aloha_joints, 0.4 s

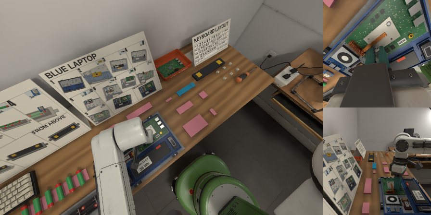R joints -108 62 108 118 -57 -89 13, 576 202 41, 0 0 -100, -47 -88 0, 13. Torso joints 493. Base. Head -35 68. Camera 489 162 568, 31 -22 -93, -57 -82 0
[-1.881, 1.085, 1.878, 2.062, -1.000, -1.550, 0.224, 0.14, 0.493, 0.000, 0.000, 0.000, -0.610, 1.185]

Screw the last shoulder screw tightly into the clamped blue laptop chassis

[-1.830, 1.089, 1.806, 2.135, -1.048, -1.642, 0.104, 0.14, 0.493, 0.000, 0.000, 0.000, -0.610, 1.185]
